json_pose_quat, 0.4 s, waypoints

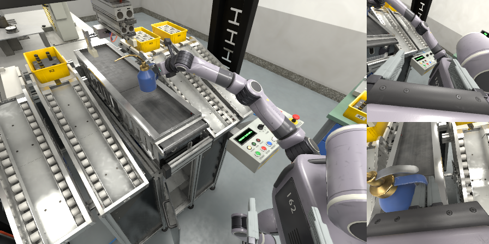R 661 -539 1137, 65 -55 -52, -65 -76 0, 6. L 295 74 1211, -15 -98 -13, -98 13 17, 94. Camera 473 218 1568, 5 -71 -70, -99 -10 2
{"right": {"position": [0.661, -0.539, 1.137], "rotation": [0.167, 0.819, -0.303, 0.459], "gripper": 0.006}, "left": {"position": [0.295, 0.074, 1.211], "rotation": [0.537, 0.537, -0.525, 0.384], "gripper": 0.094}}

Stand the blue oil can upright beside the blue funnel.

{"right": {"position": [0.596, -0.415, 1.164], "rotation": [0.107, 0.825, -0.271, 0.484], "gripper": 0.000}, "left": {"position": [0.294, 0.074, 1.211]}}
